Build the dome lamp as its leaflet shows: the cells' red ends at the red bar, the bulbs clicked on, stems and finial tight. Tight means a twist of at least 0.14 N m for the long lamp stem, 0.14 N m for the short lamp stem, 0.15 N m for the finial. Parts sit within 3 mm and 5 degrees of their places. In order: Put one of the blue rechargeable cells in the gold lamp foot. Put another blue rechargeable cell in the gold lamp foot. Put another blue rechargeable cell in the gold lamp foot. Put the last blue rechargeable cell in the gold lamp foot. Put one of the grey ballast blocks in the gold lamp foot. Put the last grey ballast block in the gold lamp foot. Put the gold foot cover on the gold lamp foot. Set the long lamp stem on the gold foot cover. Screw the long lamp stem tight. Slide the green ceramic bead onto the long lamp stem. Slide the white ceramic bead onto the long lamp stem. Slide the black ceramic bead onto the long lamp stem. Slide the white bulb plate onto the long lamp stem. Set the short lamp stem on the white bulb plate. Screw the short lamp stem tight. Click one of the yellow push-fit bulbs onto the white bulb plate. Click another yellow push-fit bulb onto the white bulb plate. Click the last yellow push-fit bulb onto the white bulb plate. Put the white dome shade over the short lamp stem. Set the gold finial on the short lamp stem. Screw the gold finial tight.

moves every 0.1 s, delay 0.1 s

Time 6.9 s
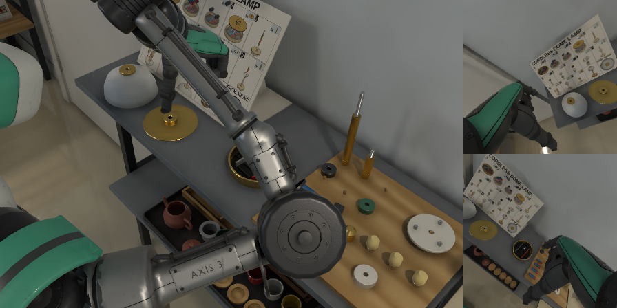C545 R489616402500600500565500576072t515488623i515605624m506544575r490540566l479539560e523614332 L413610493500600500436500423071t515512623i515396624m506456575r490460567l479461560e352630458

hold
hold
hold
hold
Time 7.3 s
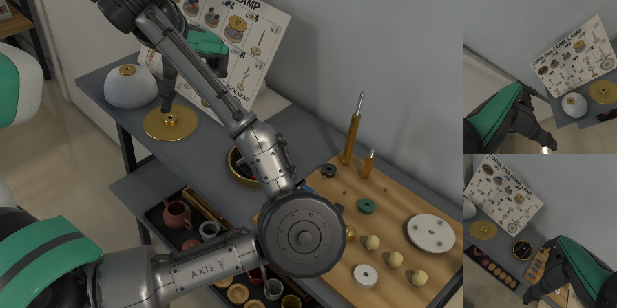C545 R489616402500600500565500576072t515488623i515605624m506544575r490540566l479539560e523614332 L413610493500600500436500423071t515512623i515396624m506456575r490460567l479461560e352630458

hold
hold
hold
hold
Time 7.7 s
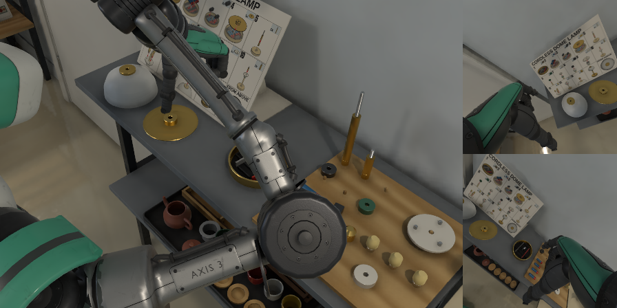C545 R489616402500600500565500576072t515488623i515605624m506544575r490540566l479539560e523614332 L413610493500600500436500423071t515512623i515396624m506456575r490460567l479461560e352630458

hold
hold
hold
hold
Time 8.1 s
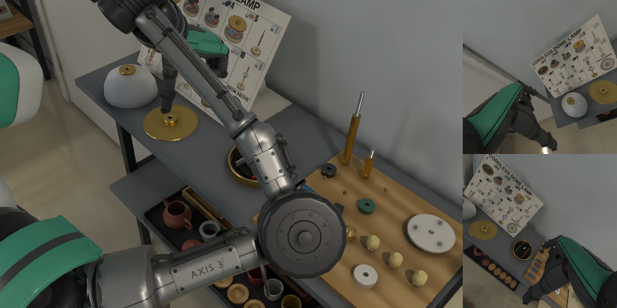C545 R489616402500600500565500576072t515488623i515605624m506544575r490540566l479539560e523614332 L413610493500600500436500423071t515512623i515396624m506456575r490460567l479461560e352630458

hold
hold
hold
hold
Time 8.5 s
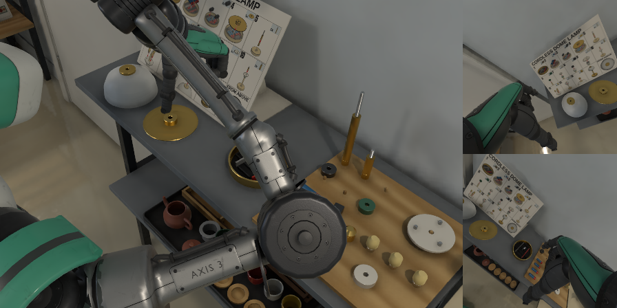C545 R489616402500600500565500576072t515488623i515605624m506544575r490540566l479539560e523614332 L413610493500600500436500423071t515512623i515396624m506456575r490460567l479461560e352630458

hold
hold
hold
hold
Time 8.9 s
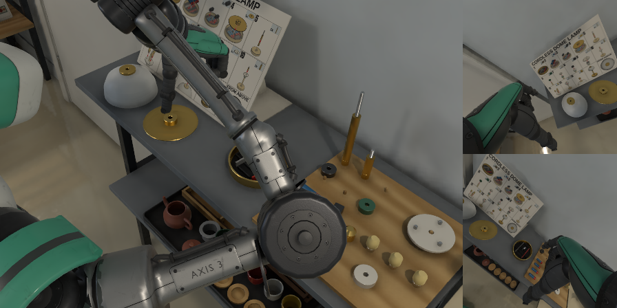C545 R489616402500600500565500576072t515488623i515605624m506544575r490540566l479539560e523614332 L413610493500600500436500423071t515512623i515396624m506456575r490460567l479461560e352630458

hold
hold
hold
hold
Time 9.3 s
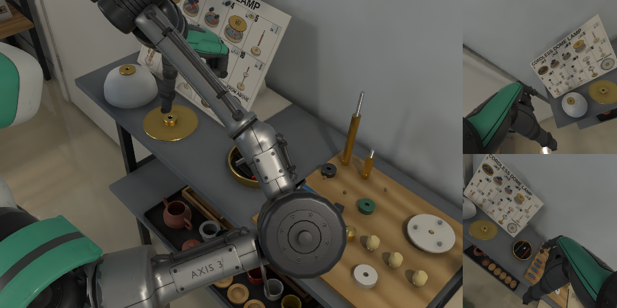C545 R489616402500600500565500576072t515488623i515605624m506544575r490540566l479539560e523614332 L413610493500600500436500423071t515512623i515396624m506456575r490460567l479461560e352630458

R503503500500498500500t500503501i500491502 L504505498500501500500t500497501i500503501e495500499
R507508501500495500500t500509502i500486502e504504488 L508512496500503500500t500491501i500509501e488500497
R513516502500490500500t500511501i500484501e506511481 L515521494500504500500t500489501i500512501e485502496
R518521503500486500500t500512501i500488500 L521530491500506500500t500488501i500510500e486508496
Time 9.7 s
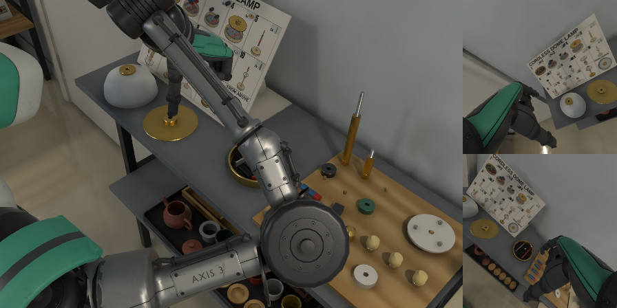C545 R492619403500600500558500581058t515495625i515592626m506544575r490540566l479539560e524616328 L417615491499600500433500426059t515504624i515405627m506456575r490460566l479461560e348630457

R523526503500484500500t500510500i500496500 L526537490500508500500t500489500
R525529504501482500500t500504500i500499500 L529541489500509499500t500488500i500506499
R525530505501482501500t500509501i500488500m500500498r500500499l500500499 L530543488500509499500t500489500i500510500
R525530504500482501500t500500499i500498500m500500499r500499500l500499500 L529543488500509500500t500489500i500511500
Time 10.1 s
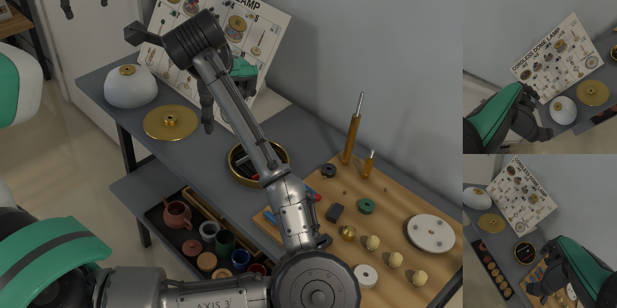C545 R501630404500600500538500592047t515504625i515587626m506544575r490540566l479539560e527625319 L427630487499600501425500434043t515492625i515413626m506456575r490460566l479461560e346635456

R525530504500481500500t500502500r500499500 L529542488500509500500t500496500i500504500m500500499r500500499
R525530504501481500500t500500499m500500501r500500501 L530543488500509499500t501482498i501516498m500500497r500500497l500499498
R525529504501482500500t500502500r500501500 L530543488499509499500t500499500i500502500m501500500r500500499l500499500
R525529505500482500500 L529543488499509500500t500494499i500509499m501500500
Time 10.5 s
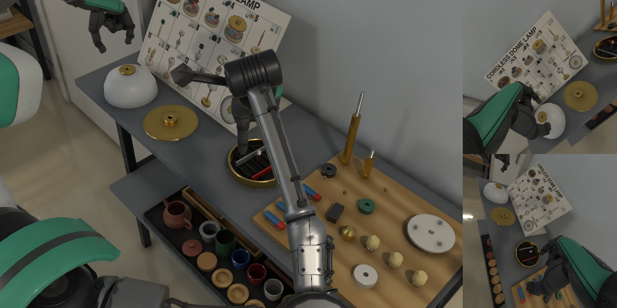C545 R512644406499600500511500599043t515507625i515585626m506544574r490540566l479539560e527633310 L440649482500600500416500445023t516479624i516427625m506456573r490460565l479461559e348643456

R525530505500481500500 L529542489500509500500t499506500i499494500m500500502r500500501l500500501
R525531504501481500500 L529543489500508499500r500500501
R526530504501482500500e499508501 L529543488500508499500
R525529504500482499500 L529542488500509500500
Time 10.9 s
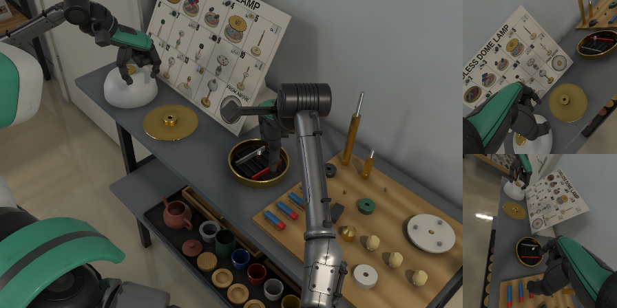C545 R523657408499600500482500598042t515508625i515585626m506544574r490540566l479539560e526639308 L453668477500600499410499457027t515482624i515424625m506456574r490460566l479460559e353651455

R525529504500481499500 L527539489501509500500
R525531505500481500500 L523535491501507499500
R525530505500482500500 L517525494500505499500
R524529504500482499500 L511515496500503499500
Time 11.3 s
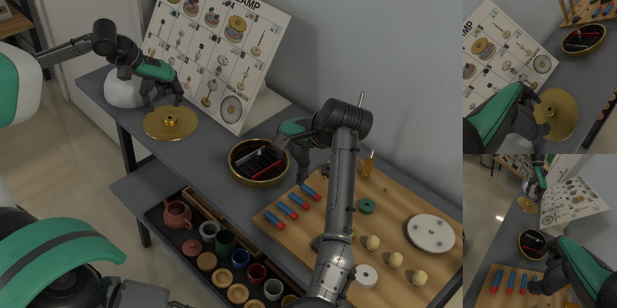C545 R536672411499600500453500588042t515508625i515585626m506544574r490540566l479539560e526645315 L465686472500600500405499468029t515483624i515423625m506456575r490460566l479461559e361660454

R522527504500483499500 L504506498
R519524504500485499500
R514517503500489499500 L499500499500500500500
R509510501500493500500 L500500500
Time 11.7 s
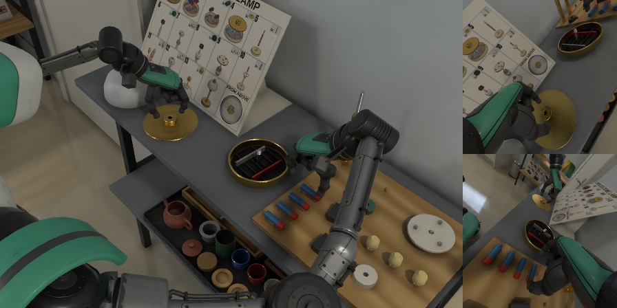C545 R544682412500600500434500576042t515508625i515585626m506544574r490540566l479539560e524647325 L466687472500600500405500469029t515483624i515423625m506456575r490460566l479461559e362661453

R505504500
R501501500500499499500
hold
hold
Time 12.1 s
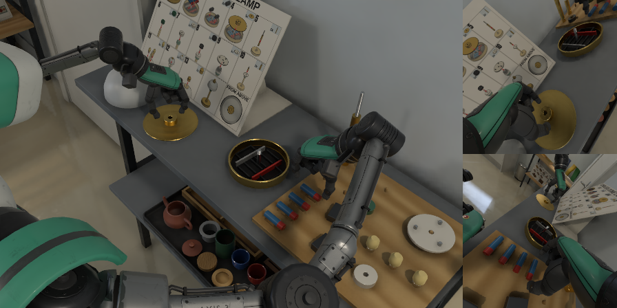C545 R545684413500600500432500573042t515508625i515585626m506544574r490540566l479539560e524647327 L466687472500600500405500470029t515483624i515423625m506456575r490460566l479461559e362661453

hold
hold
hold
hold
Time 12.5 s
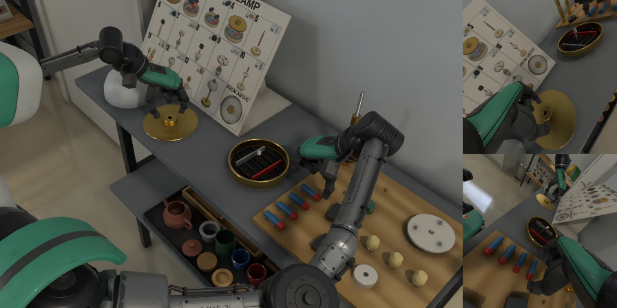C545 R545684413500600500432500573042t515508625i515585626m506544574r490540566l479539560e524647327 L466687472500600500405500470029t515483624i515423625m506456575r490460566l479461559e362661453

hold
R500499500 L499499500
hold
R499499500
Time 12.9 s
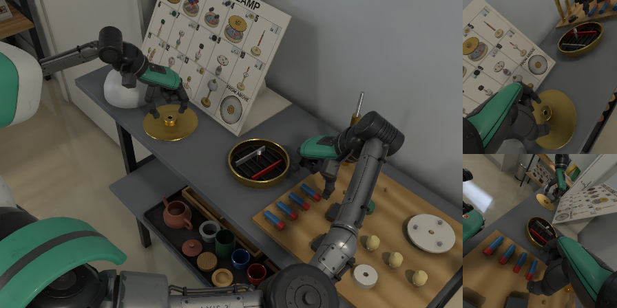C545 R545683413500600500432500574042t515508625i515585626m506544574r490540566l479539560e524647327 L466687472500600500405500470029t515483624i515423625m506456575r490460566l479461559e362661453

hold
hold
R501502500t500502500i500498500
R502504500t500504500i500496500
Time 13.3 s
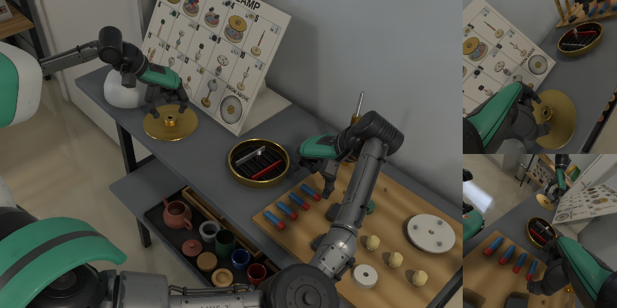C545 R545683413500600500432500573042t515508625i515585626m506544574r490540566l479539560e524647327 L466687472500600500405500470029t515483624i515423625m506456575r490460566l479461559e362661453

R502507499i500496500
R502510499501500500500t500504500i500495500
R501509500t500503500i500495500
R500505500t500503500i500495500
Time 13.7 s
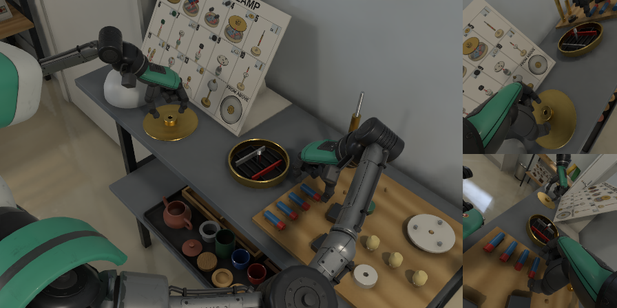C545 R546687412500600500432500574035t515512625i515580626m506544574r490540566l479539560e524649327 L466687472500600500405500470029t515483624i515423625m506456575r490460566l479461559e362661453

R500502500t500503500i500495500
Rt500504500i500495500
R500500500t500499500i500499500
Rt500503499i500496499m500500499
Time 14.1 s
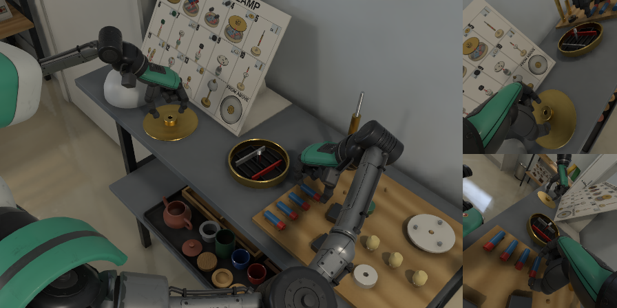C545 R546688413500600501432500573031t515514625i515576626m506544574r490540566l479539560e524649327 L466687472500600500405500470029t515483624i515423625m506456575r490460566l479461559e362661453

Rt500508499i501491499m500500497r500500497l501501498
Rt500512498i501488498
R500497500m500500497r500500497l501501497
R499493501t501513499i501488498m500500497r500500497l501500497
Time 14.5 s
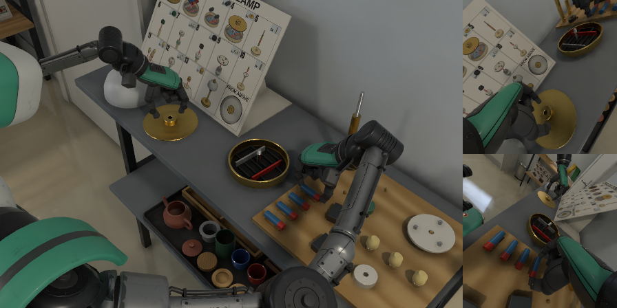C545 R546688413500600501432500574029t515515624i515575625m506544572r490540564l479539558e524649327 L466687472500600500405500470029t515483624i515423625m506456575r490460566l479461559e362661453

R494488507m500500497r500500497
R489486515500501500500m500500497r500500497l500500498
R482488526500502500500m500500497r500500497l500500498e499494516
R475491535500503500500e497495522
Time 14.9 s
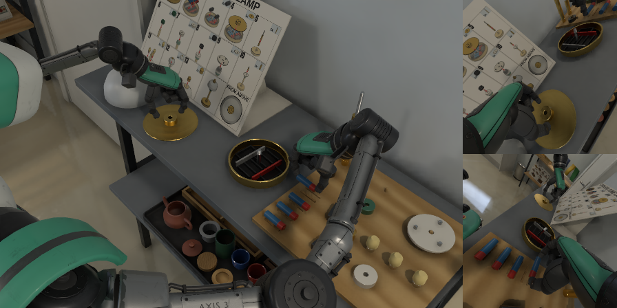C545 R543683417500600501433500574029t515515625i515575625m506544568r490540560l479540555e524648329 L466687472500600500405500470029t515483624i515423625m506456575r490460566l479461559e362661453

R471493540500503500500m500500497r500501497l500501498e494497527
R471494541500503500500e492497529
R475498535m500500497l500501498
R480502527501502500500
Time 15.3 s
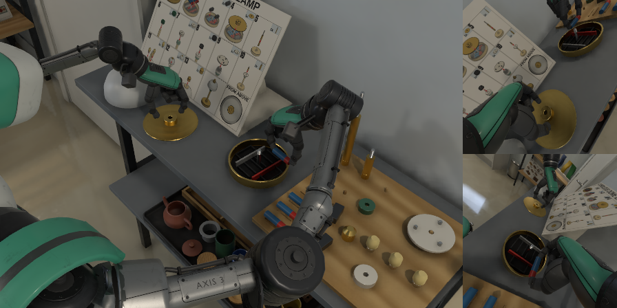C545 R530681436500600500436500577029t515515625i515575625m506544564r490541557l479541552e520646343 L466687472500600500405500470029t515483624i515423625m506456575r490460566l479461559e362661453

R488504516t500512498m500501498r499501499l500501499
R495504507 L500499499
R498502502
R500501500r500501499
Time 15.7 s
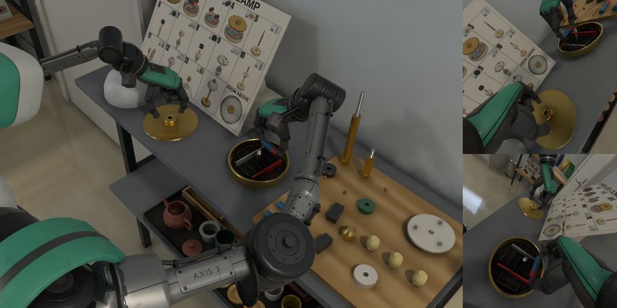C545 R526683441499600501437499578029t515515624i515575625m506545563r490542557l478542551e519647346 L466687472500600500405500470029t515483624i515423625m506456575r490460566l479461559e362661453

hold
hold
hold
hold
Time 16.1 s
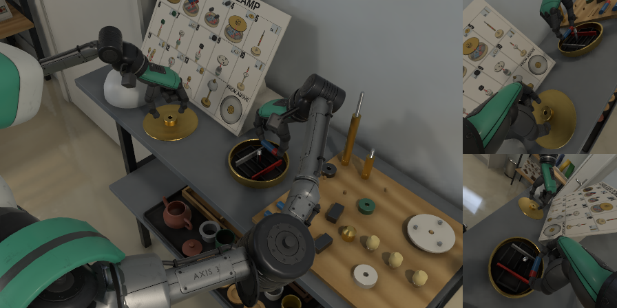C545 R526683441500600501437499578029t515515624i515575625m506545562r490542556l478542551e519647346 L466687472500600500405500470029t515483624i515423625m506456575r490460566l479461559e362661453

hold
R500502500
R500505500
R500508501
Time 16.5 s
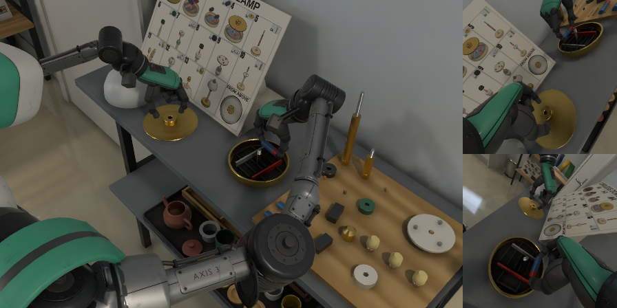C545 R526684441499600501437499578029t515515624i515575625m506545562r490542556l478542551e519647346 L466687472500600500405500470029t515483624i515423625m506456575r490460566l479461559e362661453

R500509501
R500508500
R499506500
hold
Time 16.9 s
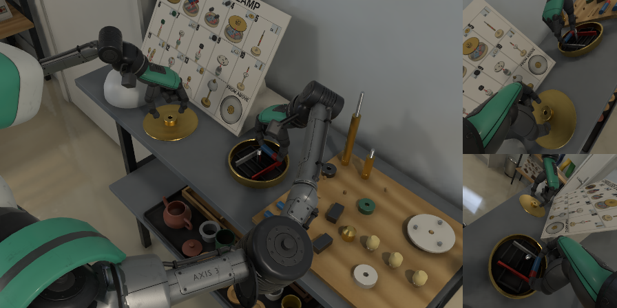C545 R527687441499600501437499578029t515515624i515575625m506545562r490542556l478542551e518649346 L466687472500600500405500470029t515483624i515423625m506456575r490460566l479461559e362661453

hold
hold
Rt501506499i501494499
R500499500500499500500t500499500i500499500
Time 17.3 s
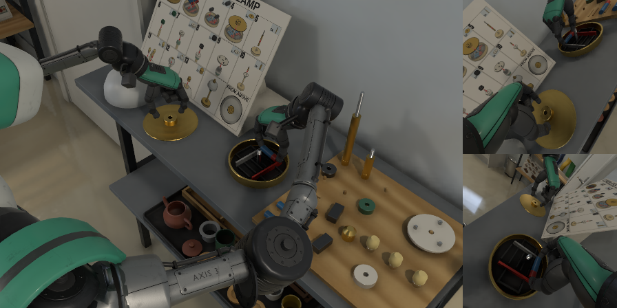C545 R526688441500600501437499578030t515515624i515575625m506545562r490542556l478542551e518649346 L466687472500600500405500470029t515483624i515423625m506456575r490460566l479461559e362661453

R500499500500498500500i500501500
R500498499t500499500i500502500
R501495497500499500500t500499500i500503500
R502491494t500494500i500508500m500499504r500500503l500499501
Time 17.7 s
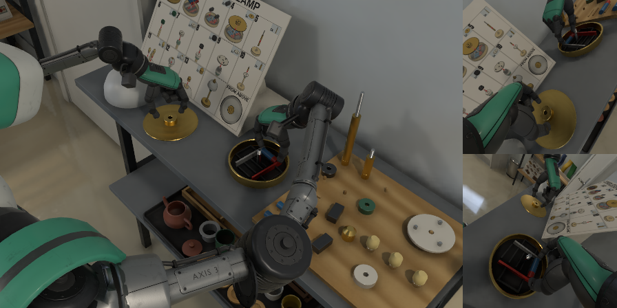C545 R526687441500600501436499577032t515514624i515576625m506545562r490542556l478542551e518649347 L466687472500600500405500470029t515483624i515423625m506456575r490460566l479461559e362661453

R504487487i500509500m500499506r500499504l500498505
R508485478499499500500r500497504l500499504
R511487469i500503500m500500506r500499505l500499503
R514491462500499500500m500500506l501500502e511497466
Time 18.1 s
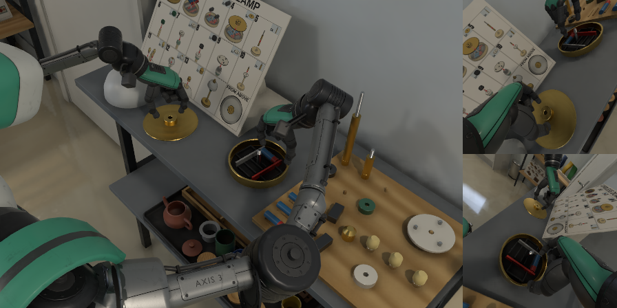C545 R530681432500600500435500576041t515508624i515585625m506544569r490540561l478540555e521648339 L466687472500600500405500470029t515483624i515423625m506456575r490460566l479461559e362661453

R516498457500499500500r500500504
R516503457500498500500m500500503r500500502l501500502
R514506461r500500502l500500502
R512505467499499500500r500500502
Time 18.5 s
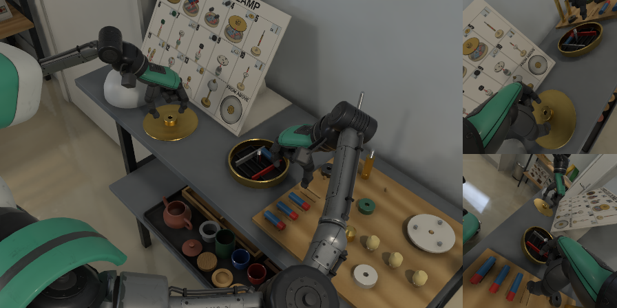C545 R536681416501600501433500574042t515508624i515585625m506544574r490540564l479540557e524648326 L466687472500600500405500470029t515483624i515423625m506456575r490460566l479461559e362661453

R508504476l500500502
R505503485499499501500
R503501493
R501500498
